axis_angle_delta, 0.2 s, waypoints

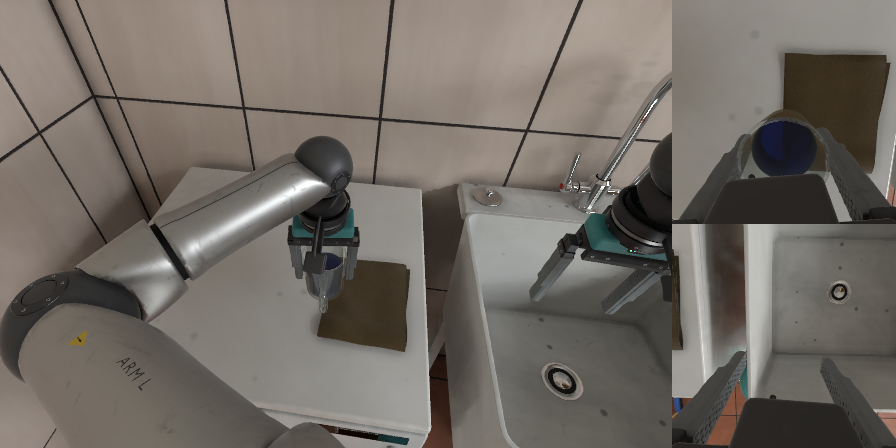R 358 -62 153, 9 0 -100, -7 -100 0, 80. L 402 281 89, 14 2 -99, 14 -99 0, 70. Camera 30 215 553, 72 10 -69, 14 -99 1

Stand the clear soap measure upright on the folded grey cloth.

right position: 0.0 0.0 0.0; rotation: 0.64 -0.77 0.02 0.1
left position: 1.4 -4.4 -0.2; rotation: -0.08 0.06 -0.99 3.3; gripper: 6.4
